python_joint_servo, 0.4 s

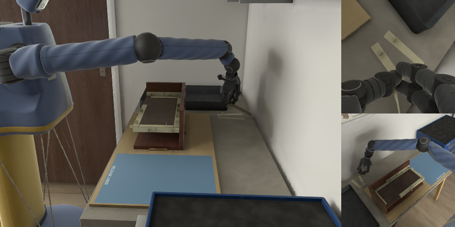R joints 99 1 -109 48 -51 33 106, 1030 220 114, 8 50 -86, 69 60 41, 0, tips 0 -5 176, 15 6 177, -15 5 178. Torso joints 609. Base. Camera 816 -1462 649, -6 94 -34, 100 7 0
arm.servo_j([1.725, 0.010, -1.899, 0.845, -0.893, 0.572, 1.854])
arm.gripper.move(0.000)
arm.move_thumb(0.000, -0.005, 0.176)
arm.move_index(0.015, 0.006, 0.177)
arm.move_middle(-0.015, 0.005, 0.178)
torso.move(0.609)
base.move(0.000, 0.000, 0.000)

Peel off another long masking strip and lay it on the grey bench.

arm.servo_j([1.679, 0.061, -1.887, 0.970, -0.841, 0.465, 1.893])
arm.move_thumb(0.000, -0.004, 0.175)
arm.move_index(0.015, 0.006, 0.176)
arm.move_middle(-0.015, 0.000, 0.176)
